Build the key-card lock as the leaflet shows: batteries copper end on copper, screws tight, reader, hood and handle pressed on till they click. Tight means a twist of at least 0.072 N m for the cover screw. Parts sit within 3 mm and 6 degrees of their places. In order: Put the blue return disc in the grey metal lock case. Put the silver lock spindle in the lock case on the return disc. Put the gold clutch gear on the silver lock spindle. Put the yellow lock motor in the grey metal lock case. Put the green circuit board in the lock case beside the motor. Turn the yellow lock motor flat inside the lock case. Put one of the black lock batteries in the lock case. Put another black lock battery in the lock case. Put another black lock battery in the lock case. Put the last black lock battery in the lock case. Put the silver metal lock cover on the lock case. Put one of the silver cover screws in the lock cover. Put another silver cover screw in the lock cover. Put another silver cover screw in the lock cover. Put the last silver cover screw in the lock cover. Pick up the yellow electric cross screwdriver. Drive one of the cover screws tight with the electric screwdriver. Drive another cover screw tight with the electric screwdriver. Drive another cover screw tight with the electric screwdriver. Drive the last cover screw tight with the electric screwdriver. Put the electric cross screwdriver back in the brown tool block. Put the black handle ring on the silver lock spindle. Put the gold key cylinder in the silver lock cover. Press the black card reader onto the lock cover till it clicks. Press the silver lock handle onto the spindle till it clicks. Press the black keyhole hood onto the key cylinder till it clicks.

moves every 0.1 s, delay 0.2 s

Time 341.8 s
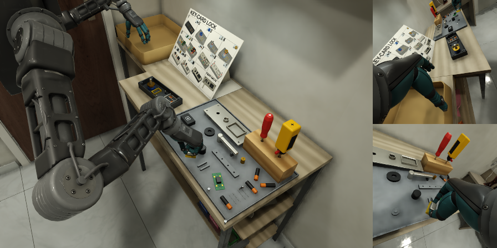C545 R504675393501600499599499485011t515529624i515564625m507545563r490542557e444604316 L435655568501600500416501555096t515512623i521394624m504394625r487393622e339630546

Rr500501499
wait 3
R492496522500495500500
R484491544499490500500e514523518
R481489555499488500500e513534526
R481490555500488500500e508539530
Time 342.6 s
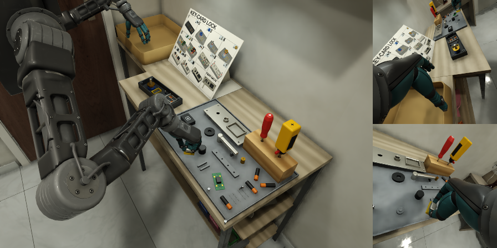C545 R501673402501600498600499492011t515529624i515564625m507545563r490543556e446609319 L435655568501600500416501555096t515512623i521394624m504394625r487393622e339630546

R480492554500488500500e506541534
R480493553500487499500e506538538
R481495554500487499500e506535540
R481497554500488500500e505532543
R480498554499488500500e505528545
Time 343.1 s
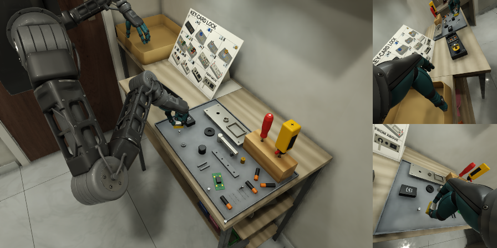C545 R489669433502600497599498516011t515529624i515564625m507545563r490543556e450629338 L435655568501600500416501555096t515512623i521394624m504394625r487393622e339630546

R480499553499487500500e505524545
R480501553500487500500e504520545
R480503553500488499500e503517545
R480505553500488499500e502513545
R480506553500488500500e501510544
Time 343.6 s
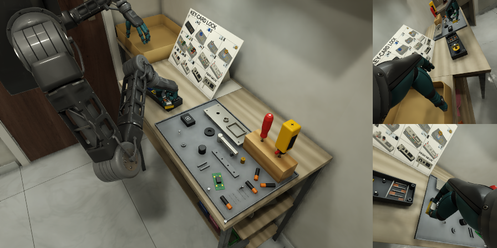C545 R480670458503600496593499536011t515529624i515564625m507545563r490543556e452641362 L435655568501600500416501555096t515512623i521394624m504394625r487393622e339630546

R481507553500488500500e500508543
R481509553500488499500e500506542
R481510552500488499500e499503541
R481510550500488500500e498501539
R485509540501490500500e498500531
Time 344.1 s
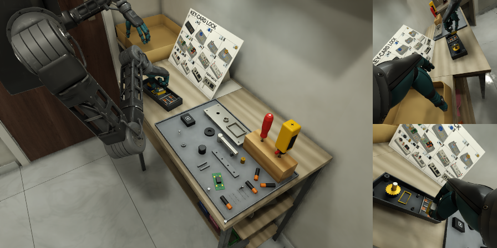C545 R470674487505600496583498555011t515529624i515564625m507545563r490543556e452645386 L435655568501600500416501555096t515512623i521394624m504394625r487393622e339630546

R490507528501493500500e498499521
R494504515500496500500
R497502508
R499501504501499500500
hold
